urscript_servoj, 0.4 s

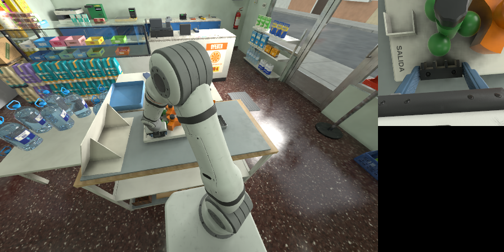R joints -32 25 121 -33 19 61, 511 232 66, 34 0 -94, 1 -100 1, 77. Torso joints 509. Base. Camera 1 136 678, 66 -12 -74, -18 -98 0
servoj([-0.5539, 0.4435, 2.1177, -0.5846, 0.3323, 1.0707])
rq_move(77)
set_torso([0.509])
set_base([0.000, 0.000, 0.0000])

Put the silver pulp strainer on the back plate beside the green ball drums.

servoj([-0.5536, 0.4098, 2.1132, -0.5289, 0.3634, 1.0112])
rq_move(54)
set_base([0.000, 0.000, 0.0005])
